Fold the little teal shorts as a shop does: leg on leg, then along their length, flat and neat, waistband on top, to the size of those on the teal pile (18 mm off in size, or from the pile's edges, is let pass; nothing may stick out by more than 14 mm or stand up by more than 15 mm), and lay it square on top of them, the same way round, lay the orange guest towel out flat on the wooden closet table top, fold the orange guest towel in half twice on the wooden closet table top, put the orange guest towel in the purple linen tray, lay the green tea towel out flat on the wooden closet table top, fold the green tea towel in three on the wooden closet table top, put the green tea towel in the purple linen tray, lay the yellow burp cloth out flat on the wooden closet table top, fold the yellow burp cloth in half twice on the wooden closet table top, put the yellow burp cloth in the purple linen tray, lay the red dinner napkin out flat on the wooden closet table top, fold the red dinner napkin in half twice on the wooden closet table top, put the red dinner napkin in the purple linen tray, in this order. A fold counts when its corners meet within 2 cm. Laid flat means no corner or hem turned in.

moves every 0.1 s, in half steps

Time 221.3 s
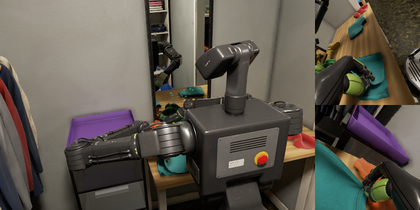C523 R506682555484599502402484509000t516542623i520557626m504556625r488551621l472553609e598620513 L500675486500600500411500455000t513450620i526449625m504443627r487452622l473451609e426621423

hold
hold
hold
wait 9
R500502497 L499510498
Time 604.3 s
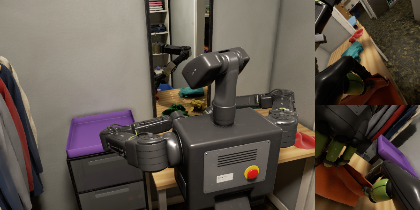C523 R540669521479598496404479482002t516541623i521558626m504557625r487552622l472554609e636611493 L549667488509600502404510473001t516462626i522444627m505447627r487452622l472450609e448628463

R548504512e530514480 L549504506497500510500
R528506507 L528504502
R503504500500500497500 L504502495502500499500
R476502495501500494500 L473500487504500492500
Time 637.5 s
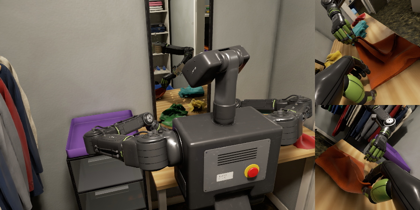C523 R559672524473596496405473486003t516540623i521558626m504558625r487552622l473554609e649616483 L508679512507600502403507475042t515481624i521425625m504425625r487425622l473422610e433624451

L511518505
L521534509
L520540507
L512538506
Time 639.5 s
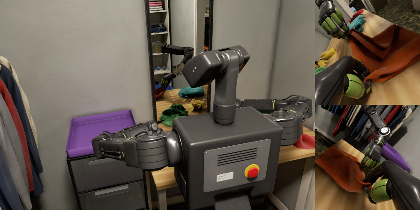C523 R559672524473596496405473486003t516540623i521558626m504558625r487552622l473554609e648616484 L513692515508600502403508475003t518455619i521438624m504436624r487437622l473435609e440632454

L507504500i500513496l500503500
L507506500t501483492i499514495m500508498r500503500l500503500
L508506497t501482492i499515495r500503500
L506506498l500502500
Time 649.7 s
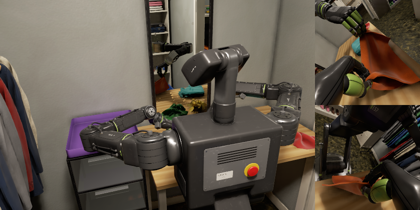C523 R565651506496600494446493416003t519539623i521558626m504557624r487552622l473554609e639603491 L515665508513599504404514475001t517455621i519439625m503439626r487446622l472444609e431620450

L500498497
hold
hold
hold
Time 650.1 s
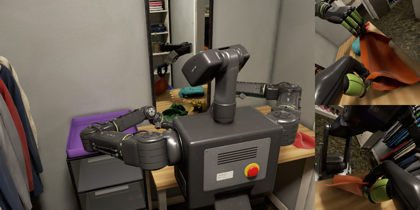C523 R565651505496600494446493416003t519539623i521558626m504557624r487552622l473554609e639603491 L515665508513599504404514475001t517455621i519439625m503439626r487446622l472444609e431620450

hold
hold
hold
hold
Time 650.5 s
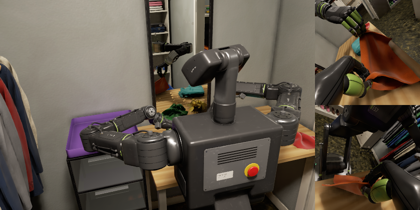C523 R565651505496600494446493416003t519539623i521558626m504557624r487552622l473554609e639603491 L515665508513599504404514475001t517455621i519439625m503439626r487446622l472444609e431620450

hold
hold
hold
hold
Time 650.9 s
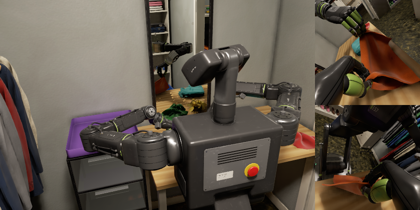C523 R565651505496600494446493416003t519539623i521558626m504557624r487552622l473554609e639603491 L515665508513599504404514475001t517455621i519439625m503439626r487446622l472444609e431620450

hold
R495504504 L497502502
R491512511498502501500e486500508 L494508509
R484518519497506502500 L491514514
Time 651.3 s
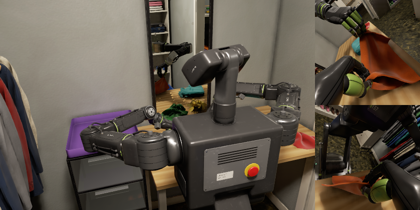C523 R564653507496600493446492416003t519539623i521558626m504557624r487552622l473554609e638603492 L514666509513599504404514475001t517455621i519439625m503439626r487446622l472444609e432620450

R483522525495508504500 L489518518
R483526525495506504500 L488520521
R483528525497506502500 L488520521
R483526527497508502500 L487518519
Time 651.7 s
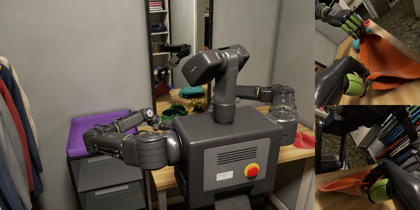C523 R560658512493599490442488420003t519540623i521558626m504557624r487552622l473554609e633607494 L512670513513599504404514475001t517455621i519439625m503439626r487446622l472444609e433623451

R484526529496510505500 L486518518
R484524529495514506500 L484520519
R484526529495518506500 L483520520
R485524531496520505500 L483520520
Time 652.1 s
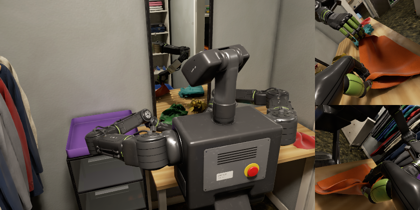C523 R556664519488598487434482427003t518540623i521558626m504557625r487552622l473554609e629611496 L508675518513599504404514475001t517455621i519439625m503439626r487446622l472444609e435626452

R487524529496520505500 L485522521
R488524528495520506500e486516505 L487520519e511506512
R493526528495520506500e488516504 L487518517
R496526528496524508500e496522498 L489518515
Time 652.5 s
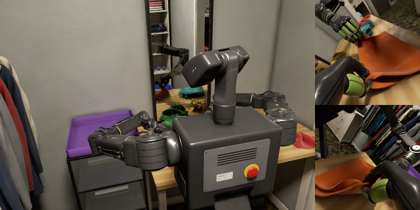C523 R554670526482597485425477438003t517540623i521558626m504558625r487552622l473554609e627615497 L505680523513599504404514475001t517455621i519439625m503439626r487446622l472444609e437627454

R499526526494528509500e505526494 L492518513
R502528523494530509500e511526492 L491520511
R501526519494530509500e513526491 L491520509
R500516517497526510500e510518490 L493512508
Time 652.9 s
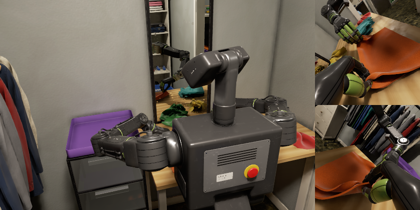C523 R553676531472595485416469457003t517540623i521558626m504558625r487552622l473554609e629620495 L503684526513599504404514475001t517455621i519439625m503439626r487446622l472444609e439630455

R501514512498518507500 L496510505
R501506504
hold
R499496498500502500500
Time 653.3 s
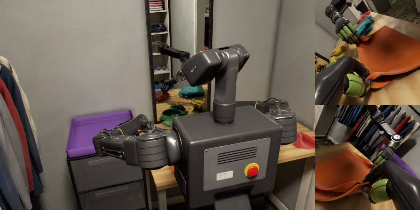C523 R553678533468594487413466464003t516540623i521558626m504559625r487552622l473554609e630622494 L503686527513599504404514475001t517455621i519439625m503439626r487446622l472444609e440630455

hold
R499498496
hold
R500498497
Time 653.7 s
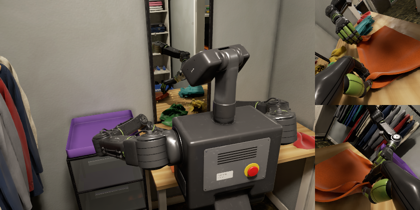C523 R553678533468594487413466465003t516540623i521558626m504559625r487552622l473554609e631622493 L503686527513599504404514475001t517455621i519439625m503439626r487446622l472444609e440630455

R500498500
R502506503502502499500 L500500500
R508514507502504496500 L500502500
R511522512502508493500 L500504497500500497500
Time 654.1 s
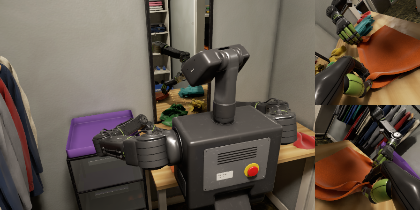C523 R554681535470595488412468466003t516540623i521558626m504559625r487552622l473554609e630623493 L503686527514599504404514475001t517455621i519439625m503439626r487446622l472444609e441630455

R513524515502512493500 L499506496
R515524514504512492500 L499506496500500497500
R515518511504512492500t501511496 L499504496500500497500t502479490i501519493
R512512506502510493500t500510497i500490497 L499502498500500497500t501483492i501517494m501510496
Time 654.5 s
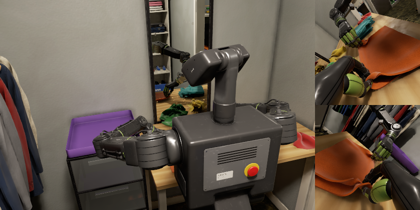C523 R557686538474596493407473473004t516540623i521558626m504559625r487553622l473554609e631624493 L503688526516599504405517475001t518455621i521439626m504439626r487446622l472444609e441632455

R512506503502508493500i500491497m500495498 L496500498t501484493i500516495m501509497
R508502501t500506498i499494498m500497499r500501500l500503500 L496500498t499491496i499512496m501507497r500498500l500498500
R506500501t500497500i499501499m500501499r500507500l499508500 L495498496t498504501i500504498m500502498r500493500l500493501
R506500501t499487501i500510499m500507499r501509499l499513500 L492498496t497517503i500494500m500495499r500487500l500488500
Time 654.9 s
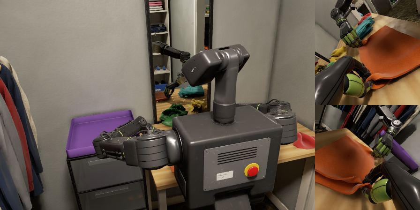C523 R559687539476597494406475475012t515535624i521560625m504563626r487559622l472561610e632623492 L502688526516599504405517475009t516462623i521438625m504437626r487439622l473437610e440632454

R506498501t500491501i500506500m500502499r501508499l500506500 L490496497t498515503i500497500m500498499r500491500l500492500
R507496500t500485501i500513500m501509499r501510499l501510500 L489496495t498520501i500488500m500490499r500491500l500489500
R510494497t500492500i500507500r500510500l501509500 L486496495t500511500i500493500m500493500r500493500
R516488498i500505500m500506500 L481492494t500505500
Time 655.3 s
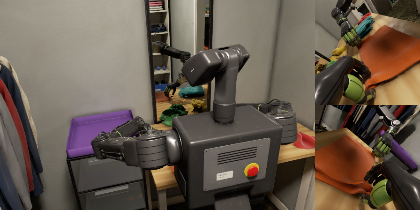C523 R561686539476597494406475476033t515523624i521571625m504571625r488569621l473572610e633623492 L500688526516599504405517475035t515479624i521429626m504429625r487430622l473427610e439632453

R522482499500502500500t500499500 L475486493
R522476499500506497500 L477478489500496500500
R518470497501510494500e522472496 L487472485500490503500
R509456491500518490500 L497458482498482504500
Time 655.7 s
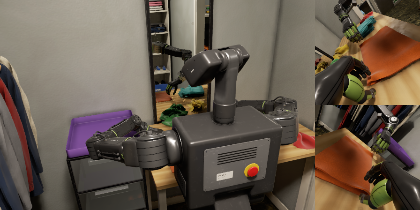C523 R565681539479598496404478481034t515522624i521571625m504572625r488571621l473574610e637620490 L496683524515599505406516470035t515478625i521429626m504428625r487428622l473426610e435630450

R503446483501526487500 L503448480498476507500
R499442476502530486500 L506440478496474508500
R500446473501532484500r500501500 L507444475496472508500e476450488
R499460471499532486500 L507460475496472508500
